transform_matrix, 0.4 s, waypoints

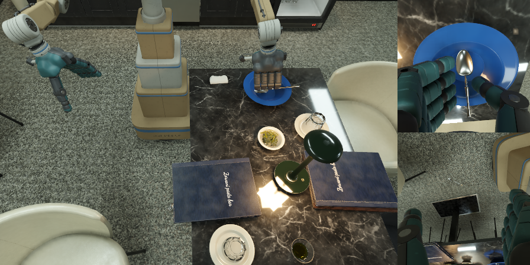R 500 -270 893, 9 30 -95, -97 25 -1, 156, tips 0 -96 181, 43 93 184, 14 93 184, -14 93 184, -43 93 184. L 407 535 826, 2 23 -97, -99 13 1, 29, tips 0 29 180, 43 -26 183, 14 -26 183, -14 -26 183, -43 -26 183. Camera 1158 179 1630, -51 4 -86, 3 100 2
right matrix: -0.237 -0.967 0.091 0.500 -0.921 0.253 0.296 -0.270 -0.309 -0.014 -0.951 0.893; gripper: 0.156; thumb: 0.000 -0.096 0.181; index: 0.043 0.093 0.184; middle: 0.014 0.093 0.184; ring: -0.014 0.093 0.184; little: -0.043 0.093 0.184
left matrix: -0.130 -0.991 0.021 0.407 -0.965 0.132 0.228 0.535 -0.229 0.009 -0.973 0.826; gripper: 0.029; thumb: 0.000 0.029 0.180; index: 0.043 -0.026 0.183; middle: 0.014 -0.026 0.183; ring: -0.014 -0.026 0.183; little: -0.043 -0.026 0.183

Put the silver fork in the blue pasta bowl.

right matrix: -0.237 -0.967 0.091 0.500 -0.921 0.253 0.296 -0.270 -0.310 -0.014 -0.951 0.893
left matrix: -0.130 -0.991 0.018 0.407 -0.965 0.130 0.227 0.536 -0.227 0.013 -0.974 0.858; gripper: 0.028; thumb: 0.000 0.029 0.181; middle: 0.014 -0.025 0.183; ring: -0.014 -0.025 0.183; little: -0.043 -0.025 0.183
